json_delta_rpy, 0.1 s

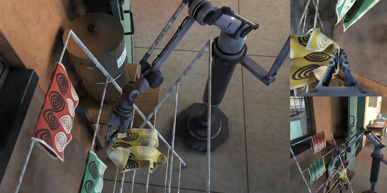R 685 24 884, 65 16 -74, 64 -63 43, 2. Camera 782 457 1940, -28 -42 -87, -79 61 -4

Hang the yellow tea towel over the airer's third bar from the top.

{"arm": {"position": {"x": -12.2, "y": 11.1, "z": -2.3}, "rotation": {"roll": 2.6, "pitch": 3.9, "yaw": 0.3}, "grip": 0.00}}
